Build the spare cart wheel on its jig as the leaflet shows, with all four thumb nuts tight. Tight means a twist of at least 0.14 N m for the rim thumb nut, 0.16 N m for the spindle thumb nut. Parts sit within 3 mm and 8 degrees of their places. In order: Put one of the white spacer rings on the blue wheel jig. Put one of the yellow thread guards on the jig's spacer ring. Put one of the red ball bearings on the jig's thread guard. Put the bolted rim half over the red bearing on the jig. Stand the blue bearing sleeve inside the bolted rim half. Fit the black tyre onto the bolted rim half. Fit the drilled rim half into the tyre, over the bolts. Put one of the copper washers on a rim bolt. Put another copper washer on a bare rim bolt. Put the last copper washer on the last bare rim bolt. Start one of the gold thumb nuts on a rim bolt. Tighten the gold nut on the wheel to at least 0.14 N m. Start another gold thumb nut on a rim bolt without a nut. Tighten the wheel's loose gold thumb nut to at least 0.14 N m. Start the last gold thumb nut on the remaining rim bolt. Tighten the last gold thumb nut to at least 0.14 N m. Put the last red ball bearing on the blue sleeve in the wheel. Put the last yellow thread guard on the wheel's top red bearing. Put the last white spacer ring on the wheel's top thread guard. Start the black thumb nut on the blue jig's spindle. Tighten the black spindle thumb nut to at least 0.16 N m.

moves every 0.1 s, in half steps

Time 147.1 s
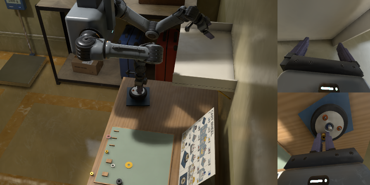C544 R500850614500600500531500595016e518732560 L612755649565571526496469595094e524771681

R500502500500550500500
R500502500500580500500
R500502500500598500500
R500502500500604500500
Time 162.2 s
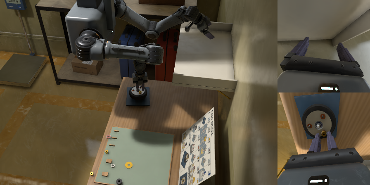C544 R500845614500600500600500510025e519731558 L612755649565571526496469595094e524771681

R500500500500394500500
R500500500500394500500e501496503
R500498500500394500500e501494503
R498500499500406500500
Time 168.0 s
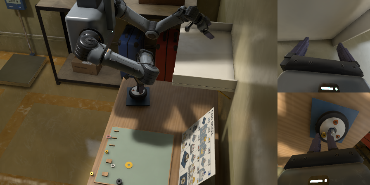C544 R500846614500600500461500592025e512752547 L612755649565571526496469595094e524771681

R500490500500420500500e514468512
R500500500500402500500e511472513
R500500500500400500500
R500500500500400500500
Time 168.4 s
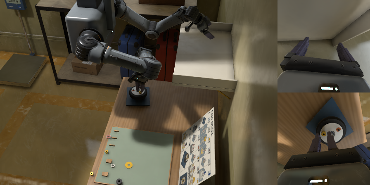C544 R500845614500600500411500547025e515745549 L612755649565571526496469595094e524771681

R500500500499400502500
R500500500499400502500
R500500500500400500500
R500500500500400500500
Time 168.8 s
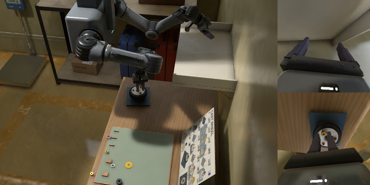C544 R500845614500600500404500472025e517739552 L612755649565571526496469595094e524771681

R500500500500400500500
R500500500500400500500
R500500500500400500500e506464526
R500498500500400500500e505470521
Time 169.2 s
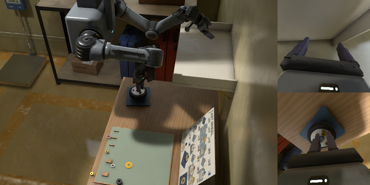C544 R500845614500600500451500413025e518733557 L612755649565571526496469595094e524771681

R500498500500400500500e501494503
R500500500500400500500e500500500
R500502500500400500500e499504497
R500500500500400500500
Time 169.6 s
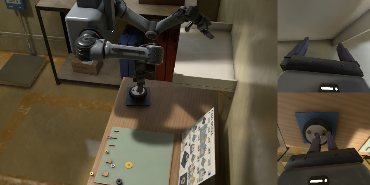C544 R500845614500600500525500403025e518732558 L612755649565571526496469595094e524771681

R500500500500400500500e500500500
R500500500500400500500e500504496
R500500500500400500500e500502496
R500498500500400500500e500496504
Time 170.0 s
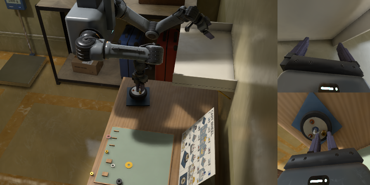C544 R500845614500600500585500448025e519731558 L612755649565571526496469595094e524771680

R500500500500402500500e500498500
R500500500500410500500e499504497
R500502500500426500500e498510495
R500512500500456500500
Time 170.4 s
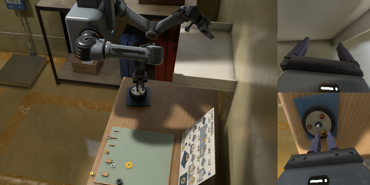C544 R500845614500600500599500512025e518732557 L612755649565571526496469595094e524771681

R500524500
R500526500
R500520500
R500510500
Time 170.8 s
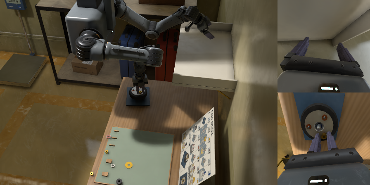C544 R500849614500600500598500519025e518735558 L612755649565571526496469595094e524771681

hold
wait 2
R501500498500500500475
hold
hold
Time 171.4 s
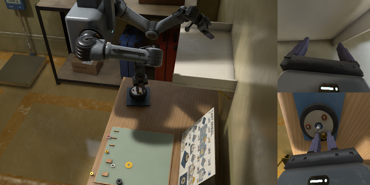C544 R500850614500600500598500518025e518735558 L612755649565571526496469595094e524771681

R502500501
hold
hold
hold
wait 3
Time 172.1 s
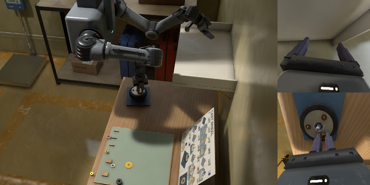C544 R500850614500600500598500518016e518735558 L612755649565571526496469595094e524771681

R500500500500508500500
R500502500500524500500
R500502500500550500500
R500502500500578500500
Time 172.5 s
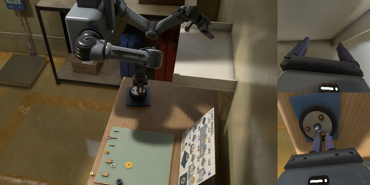C544 R500850614500600500600500505016e517737557 L612755649565571526496469595094e524771681

R500502500500594500500
R500502500500598500500
R502502501500598500500
R502502501500598500500
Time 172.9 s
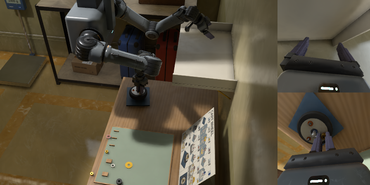C544 R500850614500600500574500432016e515745552 L612755649565571526496469595094e524771681

R502502501501600498500
R502502501501600498500
R501502498500600500500
R500502500500600500500e488526489
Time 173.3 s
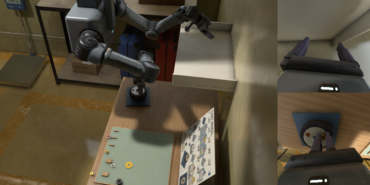C544 R501850614500600500508500400017e512753548 L612755649565571526496469595094e524771681

R500502500500594500500e498504499
R500502500500584500500
R500500500500560500500
R499500502500528500500
